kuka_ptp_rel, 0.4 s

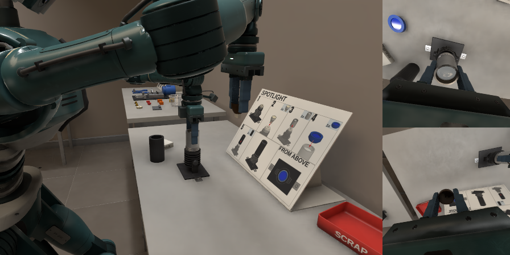R joints 105 36 -88 85 -78 102 -129, 504 -181 292, 0 0 -100, 0 100 0, 34. L joints 83 25 -85 91 -97 92 62, 480 77 126, 0 0 -100, -6 -100 0, 47. Torso joints 387. Base. Camera 209 -683 419, 32 90 -30, 94 -33 0

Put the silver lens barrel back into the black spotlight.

R: GRIP(27.9)
L: GRIP(61.6)
